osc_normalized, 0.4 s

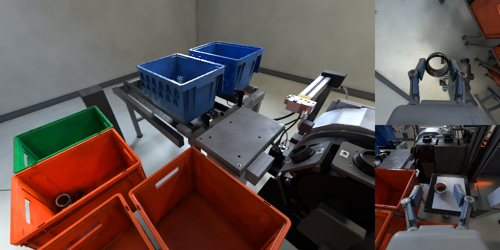R 250 -789 925, 71 -60 -37, -65 -76 0, 72. L 503 298 888, 21 0 -98, 0 -100 0, 53. Base. Camera 441 -607 1212, 77 4 -63, 0 -100 -6

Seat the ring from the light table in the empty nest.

[0.065, -0.082, -0.167, 0.000, 0.000, 0.000, -0.51, 0.001, -0.002, 0.000, 0.000, 0.000, 0.000, 0.09, 0.000, 0.000, 0.000]
